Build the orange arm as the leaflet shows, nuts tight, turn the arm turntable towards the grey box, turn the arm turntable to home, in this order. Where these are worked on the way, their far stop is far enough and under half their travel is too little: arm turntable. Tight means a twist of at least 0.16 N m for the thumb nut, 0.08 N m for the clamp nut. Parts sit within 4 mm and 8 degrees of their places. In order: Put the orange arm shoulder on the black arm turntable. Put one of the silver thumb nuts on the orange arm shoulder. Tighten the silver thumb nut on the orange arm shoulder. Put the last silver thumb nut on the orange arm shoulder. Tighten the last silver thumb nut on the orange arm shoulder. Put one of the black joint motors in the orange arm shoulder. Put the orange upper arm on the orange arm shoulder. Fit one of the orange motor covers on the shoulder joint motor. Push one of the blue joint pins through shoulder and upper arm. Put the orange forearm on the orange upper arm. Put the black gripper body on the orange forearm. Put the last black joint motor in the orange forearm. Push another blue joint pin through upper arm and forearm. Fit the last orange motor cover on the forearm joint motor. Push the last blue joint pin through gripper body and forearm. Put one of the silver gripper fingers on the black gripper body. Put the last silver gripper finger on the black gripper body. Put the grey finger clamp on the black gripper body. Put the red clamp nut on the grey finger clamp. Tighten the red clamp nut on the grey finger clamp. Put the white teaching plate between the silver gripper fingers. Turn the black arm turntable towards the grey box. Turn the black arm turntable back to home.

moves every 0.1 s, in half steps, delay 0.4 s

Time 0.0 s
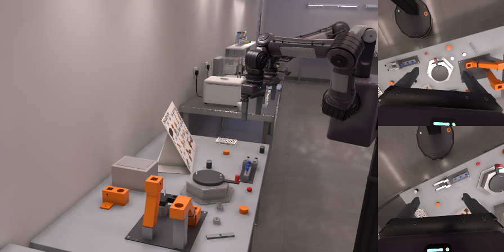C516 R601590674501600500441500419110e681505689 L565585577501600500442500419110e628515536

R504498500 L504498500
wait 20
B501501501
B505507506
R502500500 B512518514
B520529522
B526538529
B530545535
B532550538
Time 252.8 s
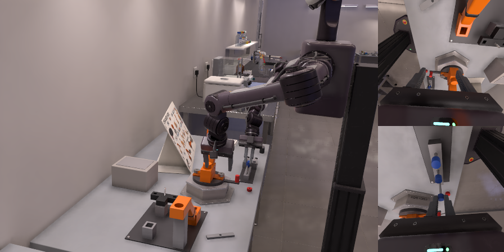C516 R576656634485582445596499473015e630557719 L534628552512591540404500528076e577535477

hold
B499500500
B491500500
B477500500
B467500500
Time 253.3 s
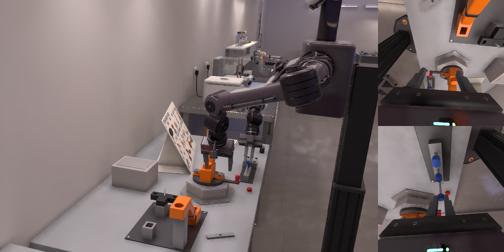C516 R576655634485582446596499473015e630556719 L534628552512591540404500528076e577536477

L514494497 B468500500
B479500500
hold
hold
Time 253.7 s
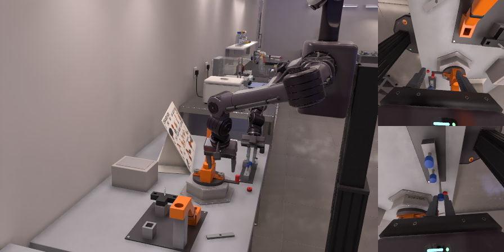C516 R581656633486582445596499473015e634556718 L539628551513591540404501528076e582535475

hold
R496500502500500500500
hold
hold
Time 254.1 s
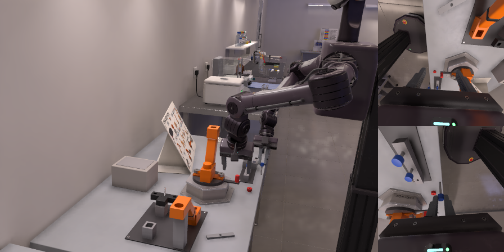C516 R591655629484583446596500472015e643556714 L549627547511591541404500528076e590536472

hold
hold
R496502504
hold
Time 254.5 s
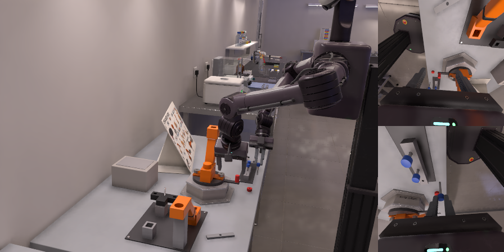C516 R589655630485583446596500472015e643556714 L547628548512591540404501528076e590536472

R502494500502498502500
R502488498508494505500 L504496500
R496482498512490507500 L502496500
R488476497517486509500 L496498500
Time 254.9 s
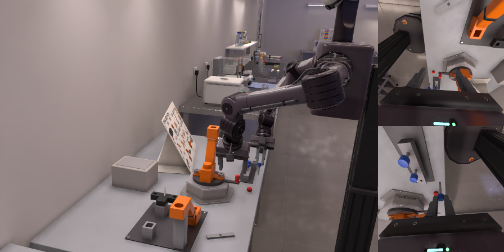C516 R589655630485583446596500472015e643556714 L547628548512591540404500528076e590536472

R484470495521484512500 L492500499
R481470491523480512500 L492498501
R479474488525478512500 L494498502
R481480489527480514500 L494498502
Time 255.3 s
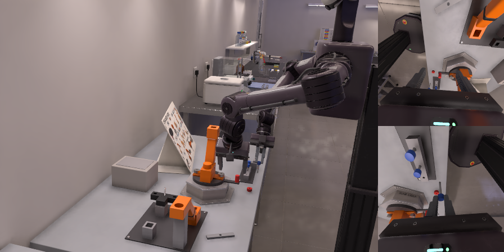C516 R588652629484585450597505478015e642555714 L547628548512591540404500528076e590536472

R483484489527480514500 L494498500
R483488487525480514500 L492498499
R481490487525480514500 L492498501
R481492487525480514500 L494498504
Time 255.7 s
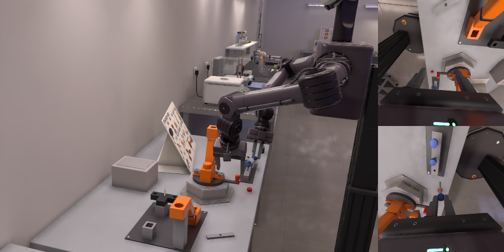C516 R583646627482592464598517496015e633552712 L544628548512591540404500528076e589536473

R479492484525478514500e439488457 L494498504500500500504
R477492482525478516500 L494496502
R477490482527480516500 L492496499
R481490485527480514500 L492498501
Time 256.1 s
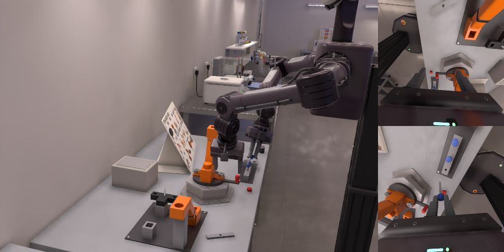C516 R579644624476595480595527515014e621551706 L542628548512591540404500528076e587536474

R481492485525480514500 L494498502500500502504
R479494484525480514500 L494498502500500502497
R481492485525480516500 L494498502
R481492485525480516500 L494498502
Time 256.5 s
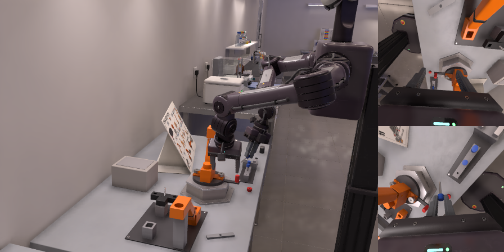C516 R573643620467594494587532537014e608549696 L540627548512591541404501528078e586536474

R481494485527480514500 L494498502
R481496485527480514500 L494498502
R481498481525478514500 L494498502
R480500478525478514500 L494498502
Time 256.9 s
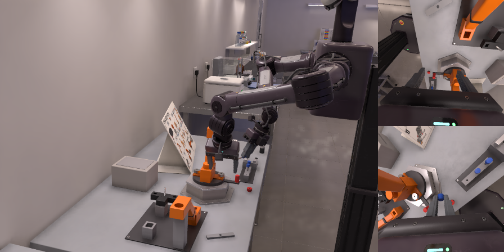C516 R568641616457590506576533556014e599548683 L538627548511591541404500528077e585536475

R480502476525480516500 L494496502
R480506476525480516500 L494496502500500500505
R480508476525480514500 L494498502
R482510477525480514500 L494498502
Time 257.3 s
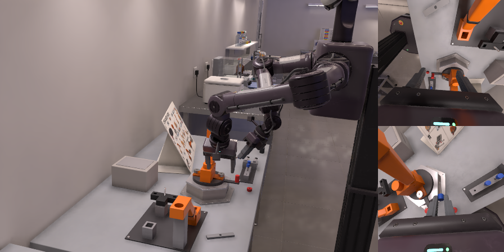C516 R563641612446583515562527574014e592548669 L536627548511591541404500528077e583536476

R484510475525480516500 L494498502
R484510475525478516500e507534456 L494498504498498500497
R486512477523480514500e514544475 L494498502
R485516481521484512500e514536479 L494498502500500500500
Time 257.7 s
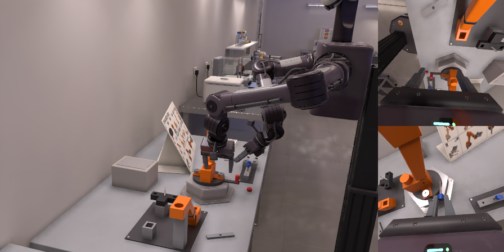C516 R558643606434572521546517587014e589550654 L534627548512591541404500528082e582536477

R483520483513488509500e509524485 L496498502500500500508
R483526485e505514492 L498498502
R487520491500498500500e502506498
hold
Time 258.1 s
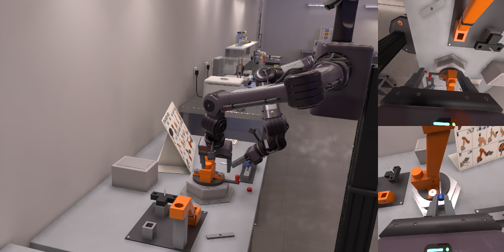C516 R554646601423560523531504595014e591558644 L531627548512591540404500527080e580536478

L502498500
hold
hold
hold
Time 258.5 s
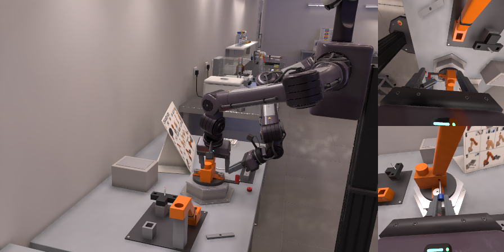C516 R550651598421557522527500596014e593562642 L530627548512591540404501527080e579536478

hold
hold
hold
L506498502
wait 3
R502496500
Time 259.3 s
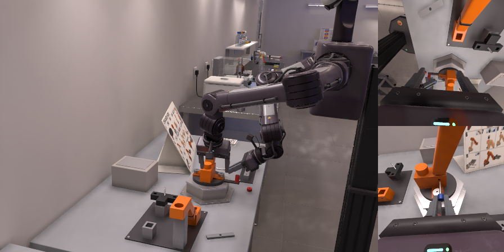C516 R550651598421557522527501596014e592562642 L530627548512591540404501527080e579536478

R502496498500502502500e504508502
R500496498e506512504
R498498500502500502500e504508502
R496498502502500502500e502504504
R496498504e500500506 L502498500
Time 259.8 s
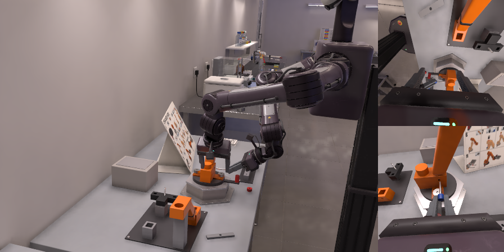C516 R550651598421557522527501596014e592562642 L531627548512591540404501527080e580536478

R496498504e498496506
R494496504e498496506
R494498504e498496506
R494498504e500496506
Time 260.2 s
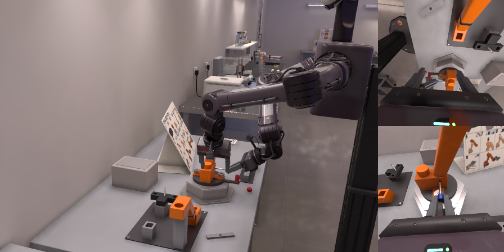C516 R548651598421556523528500596014e594564644 L531627548512591540404500527080e580536478

R496498504e500496506
R496498504e498498506
R494496504e498498506
R494496504e500498506
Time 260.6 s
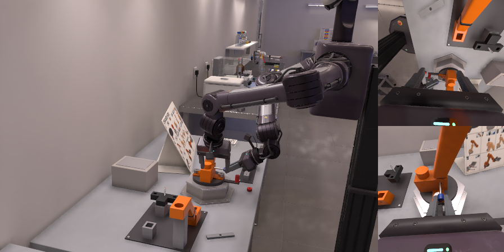C516 R546651598421556523528500596014e594564646 L531627548512591540404501527080e580536478

R496498504e500496504
R496498504e500496504
R494498504e500498506
R494498504e500498504
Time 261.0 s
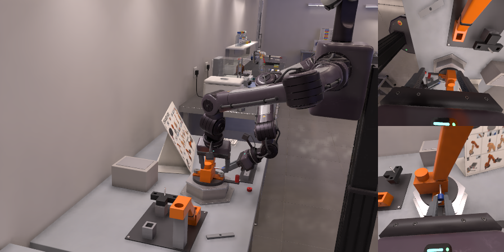C516 R545650599421556523528500596014e593564648 L531627548512591540404501527080e580537478

R496498504e498498504
R496498504e498498504
R496498504e498496502
R494496504e498494500
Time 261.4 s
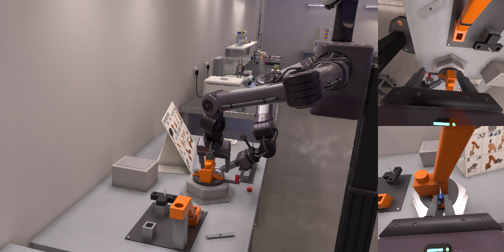C516 R543650599421556523528500596014e594564649 L531627548512591540404501527080e580536478

R494498504e498494498
R494498504500500502500e498496500
R496498504e500498502
R496498504e500500504
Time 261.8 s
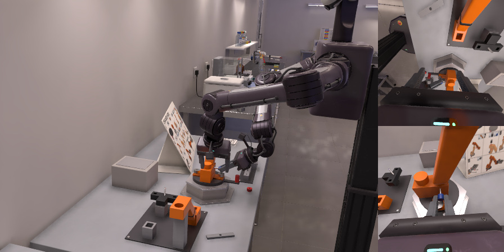C516 R541650600421556523528500596014e594564651 L531627548512591540404500527080e580536478

R494498504e500498502
R494498504
R496498504
R496498504
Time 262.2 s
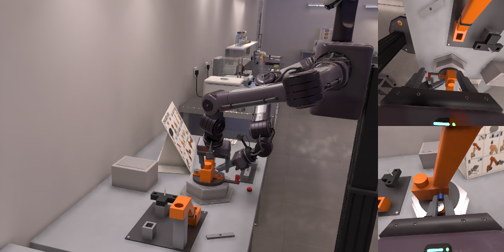C516 R539650601420556523528500596014e594564651 L531627548512591540404501527080e580536478

hold
R498498502
hold
R498498504
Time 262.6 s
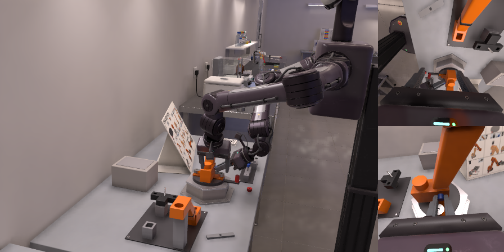C516 R537650601420556523528500596014e593563652 L531627548512591540404501527080e580536478

hold
hold
R496498504
R492498505
R490498505
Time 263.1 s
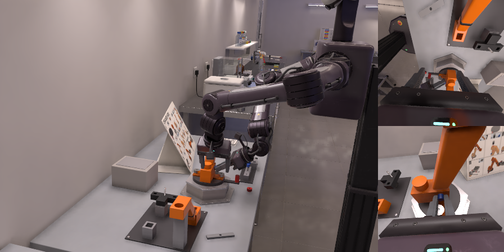C516 R537650601420556523528500596014e593563652 L531627548512591540404500527080e579536478

R488498505
hold
R487498507
R485498507
hold
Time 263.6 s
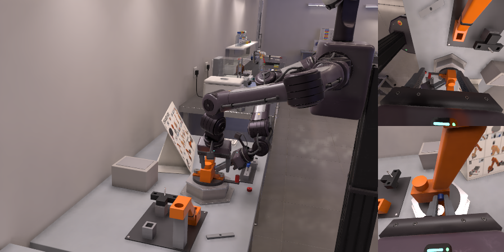C516 R537650601421556523528500596015e593563652 L531627548511591540404500527080e579536478

R487498507
hold
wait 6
R498498504500500502500
R494498504500500502514
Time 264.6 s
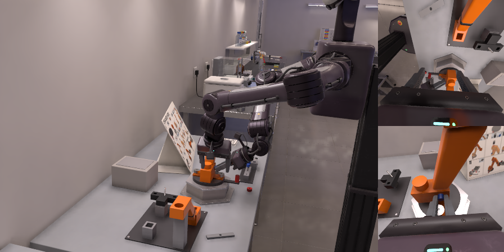C516 R537650601421557523528500596015e593562652 L531627548512591540404500527080e579536479

R494498506
R494498506500502502500
hold
hold
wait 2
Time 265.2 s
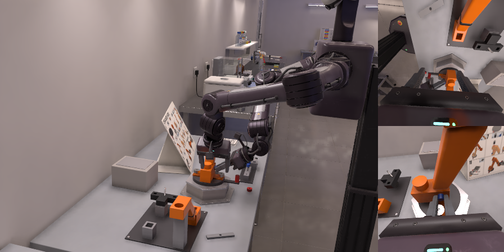C516 R537650601421557523528500596015e593562652 L531627548512591540404501527080e579536478

hold
R510488495 L500498498
R527478492 L496498494498500502503
R547468493 L495498488
R556460498496502500500 L495496486496500502500
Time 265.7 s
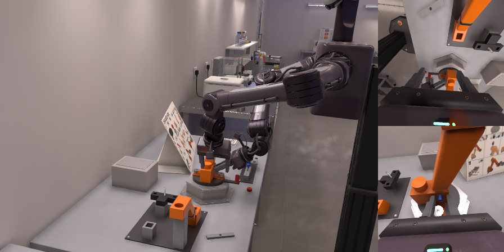C516 R537650602421556523528500596028e593563652 L531627548512591540404500527080e579536478

R548470507486508493500 L493494483494500502495
R529482516477514488503 L489496483494502502500
R518490521471516486500 L487498481494500502500
R516492523471516484500 L485498481494500502504
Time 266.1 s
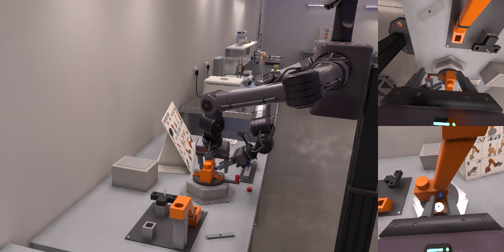C516 R541646600421556523528500596029e595565656 L529627546511591539404500527083e580536478

R516492527471516484500 L487498481494500502500
R518492527471516484496 L489498481494500502500
R518490527471516486500 L489496479496500504500
R516490527471516486495 L487496479496500504490
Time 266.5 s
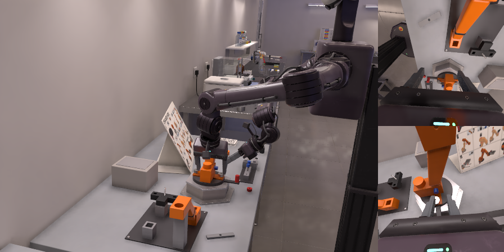C516 R549641603427566520537513592029e601571667 L527627542510593535404500527083e579536479

R516490525471516484500 L487496479494500502500
R514490525471516484500 L487498479494500502500
R514490527473516484500 L487498481494500502500
R516488527473514486500e529492538 L489498479494500502500
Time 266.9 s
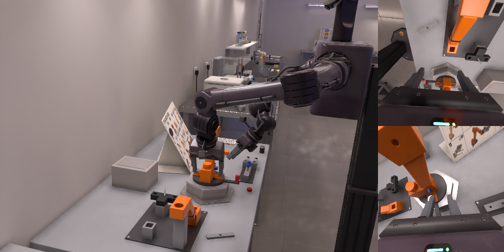C516 R552640609439578512550527582028e608574678 L523627537509594531404500527078e578536479

R518490525471514486500e531490540 L489496479494500502500
R518490525471516484500 L489496479494500502504
R518488523471516484500 L489498481494500502500
R518488525471516484500 L487498481494500504500
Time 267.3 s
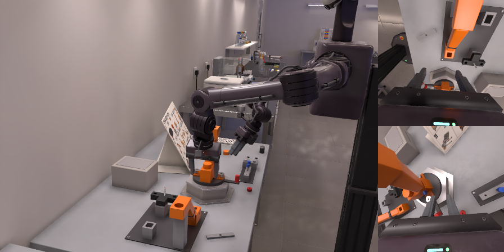C516 R555637614450586501564536568027e615574687 L520627532508596527404500527073e577536480

R518486527471516484500 L487496481494500504500
R522484534471516486503 L487496481494500502496
R532478552471514486500 L487498481494500502500
R541472571471514484500 L489498481494500502495
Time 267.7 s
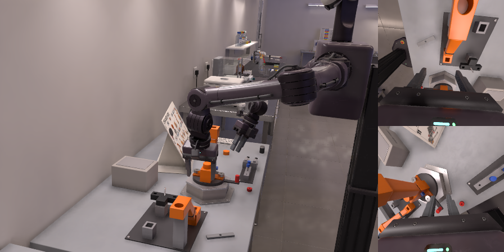C516 R558635619460591487576541551027e623573696 L517626527507597523404501527075e576536481

R548470580471516484500 L489498481494500502506
R550468580471516484495 L489500479494500504500
R550468578471516484500 L489502479
R551468576471514484494 L487502479494500502500
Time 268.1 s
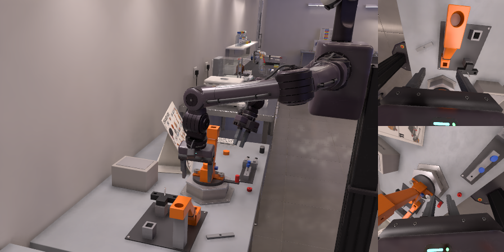C516 R563631628468590471586541531027e635570705 L513626523506598519404500527076e575535482

R550466578471514484504 L487502479492500501500
R548466580469516486500 L487504481492500503503
R548466580469516486500 L487506481492500503500e487494511
R548464578471514484490 L489506481492500503494
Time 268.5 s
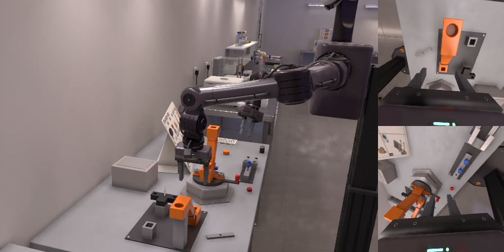C516 R573624645475585455593534512030e655561715 L510627518504599515404500527072e574536482

R548464578471514484497 L487504481492500503500
R548466578471516484500 L489506479492500501493
R543468573473514486500 L491508481492500501500
R540472563475512488500 L491508483494500504500
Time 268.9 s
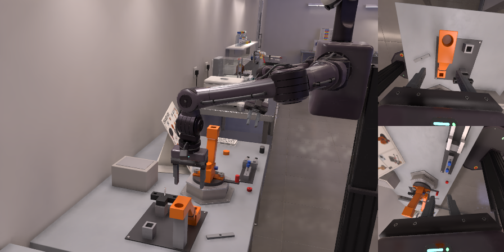C516 R583616663478576439597523494026e672549718 L507628513503600509404500527075e572535484

R531478548481510491500 L493504487496500504500
R524486532488506493500 L497502492496500502500
R513492515494502496500
L502500498
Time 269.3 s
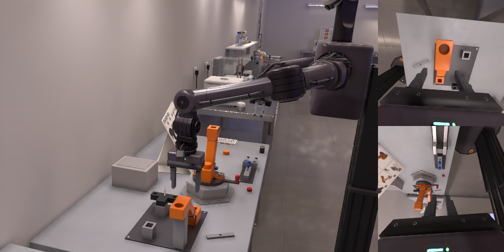C516 R593608681478564427597508479020e680540718 L504630509501600503404501527068e570535486

L502498498
R502500496500500500500
hold
L502500500500500500503
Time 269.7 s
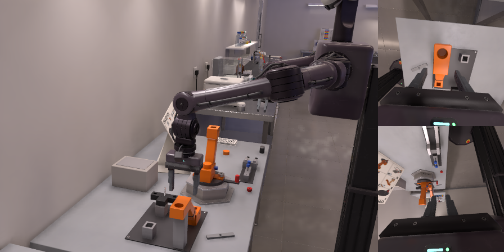C516 R598605689478558421596500473023e681539718 L503631507500600500404500527068e569535487

L502506500
L502514500500500500495
L502520498
L502526498500500500490
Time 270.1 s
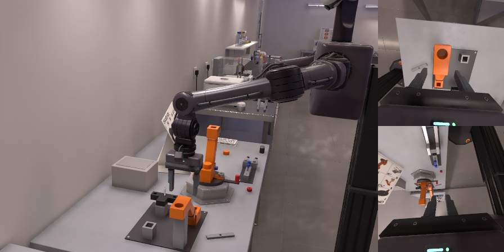C516 R598605689478558421596500473023e681539718 L502631507500600500404500527068e570535486

L502528498
L502528498500500502488
L502528498
L502528498
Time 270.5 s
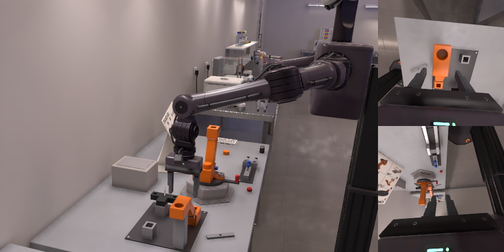C516 R598605689478558421596500473023e681539718 L502634507500600500404500527071e569536487

L502522498
L502516500
hold
L502500500500500500503
